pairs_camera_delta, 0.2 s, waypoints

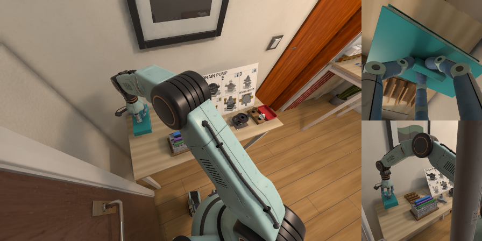R -236 -18 704, -1 56 83, -26 -80 53, 16, tips 0 -22 145, 14 7 146, -10 5 146. Base. Camera 1523, 0 -56 -83

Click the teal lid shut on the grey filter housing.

position x=+8 y=-15 z=-25 rotation rx=+0.0 ry=-5.1 rz=-7.4 grip=-15 thumb thumb_x=+0 thumb_y=+15 thumb_z=-7 index index_x=-23 index_y=-12 index_z=-15 middle middle_x=+22 middle_y=-11 middle_z=-16 | base forward=+0 left=+0 turn_left=+0.0
